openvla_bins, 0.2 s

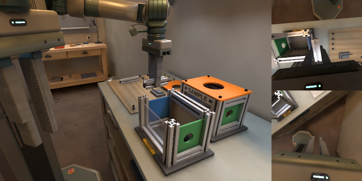R -147 61 239, 3 91 41, -32 39 -86, 20. L 76 -33 624, 2 91 41, -44 -36 82, 29. Base. Camera 422, -3 -91 -41

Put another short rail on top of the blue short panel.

128 128 128 128 128 128 39 131 138 111 128 132 130 36 128 128 128
